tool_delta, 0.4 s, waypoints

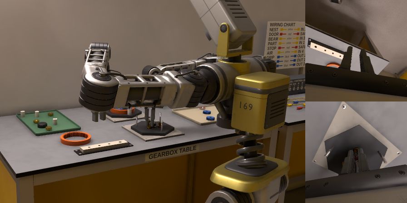R 8 514 1642, 0 100 0, -99 0 14, 11. L -157 388 1283, 0 100 0, -71 0 -70, 20. Base. Camera 1409, 1 25 97, 100 -4 0

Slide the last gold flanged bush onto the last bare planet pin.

R500500500500500500515 L501500500500501500500 B500500500
